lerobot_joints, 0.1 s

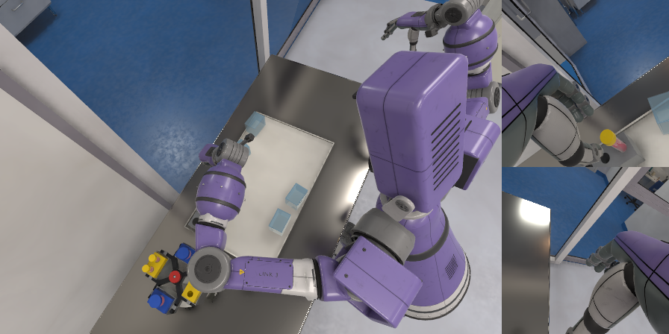R joints 6 66 66 115 71 -106 12, 323 -518 282, 0 0 -100, 96 -27 0, 96, tips 15 -12 123, 21 106 124, 4 106 125, -12 107 122. L joints 114 43 -90 106 56 -79 74, 563 141 169, 0 1 -100, -99 -14 0, 37, tips 15 -21 124, 24 -73 126, 7 -73 126, -10 -40 66. Torso joints 463. Base. Camera 150 319 1030, 34 -25 -91, -76 -64 -11
{"right_j1.pos": 5.8, "right_j2.pos": 65.8, "right_j3.pos": 66.1, "right_j4.pos": 115.2, "right_j5.pos": 71.4, "right_j6.pos": -106.2, "right_j7.pos": 12.4, "right_grip.pos": 100, "right_thumb_x.pos": 15.0, "right_thumb_y.pos": -12.0, "right_thumb_z.pos": 123.1, "right_index_x.pos": 21.1, "right_index_y.pos": 105.7, "right_index_z.pos": 124.2, "right_middle_x.pos": 4.0, "right_middle_y.pos": 106.2, "right_middle_z.pos": 125.3, "right_ring_x.pos": -12.5, "right_ring_y.pos": 106.7, "right_ring_z.pos": 121.6, "left_j1.pos": 113.8, "left_j2.pos": 43.1, "left_j3.pos": -90.3, "left_j4.pos": 106.1, "left_j5.pos": 56.1, "left_j6.pos": -79.2, "left_j7.pos": 74.0, "left_grip.pos": 39, "left_thumb_x.pos": 14.9, "left_thumb_y.pos": -20.7, "left_thumb_z.pos": 124.5, "left_index_x.pos": 24.0, "left_index_y.pos": -72.6, "left_index_z.pos": 125.7, "left_middle_x.pos": 6.6, "left_middle_y.pos": -73.1, "left_middle_z.pos": 125.6, "left_ring_x.pos": -9.9, "left_ring_y.pos": -40.4, "left_ring_z.pos": 65.8, "t1.pos": 463.0, "forward.pos": 0.0, "left.pos": 0.0, "turn_left.pos": 0.0}

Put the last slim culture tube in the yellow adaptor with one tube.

{"right_j1.pos": 5.9, "right_j2.pos": 65.7, "right_j3.pos": 66.1, "right_j4.pos": 115.2, "right_j5.pos": 71.4, "right_j6.pos": -106.2, "right_j7.pos": 12.4, "right_grip.pos": 100, "right_thumb_x.pos": 14.9, "right_thumb_y.pos": -11.9, "right_thumb_z.pos": 123.1, "right_index_x.pos": 21.1, "right_index_y.pos": 105.6, "right_index_z.pos": 124.3, "right_middle_x.pos": 3.9, "right_middle_y.pos": 106.2, "right_middle_z.pos": 125.3, "right_ring_x.pos": -12.6, "right_ring_y.pos": 106.7, "right_ring_z.pos": 121.6, "left_j1.pos": 113.2, "left_j2.pos": 42.6, "left_j3.pos": -90.4, "left_j4.pos": 106.1, "left_j5.pos": 55.3, "left_j6.pos": -79.0, "left_j7.pos": 74.7, "left_grip.pos": 39, "left_thumb_x.pos": 14.9, "left_thumb_y.pos": -20.8, "left_thumb_z.pos": 124.5, "left_index_x.pos": 24.0, "left_index_y.pos": -73.4, "left_index_z.pos": 125.7, "left_middle_x.pos": 6.6, "left_middle_y.pos": -73.2, "left_middle_z.pos": 125.6, "left_ring_x.pos": -10.0, "left_ring_y.pos": -40.8, "left_ring_z.pos": 65.4, "t1.pos": 463.0, "forward.pos": 0.1, "left.pos": 0.0, "turn_left.pos": 0.0}
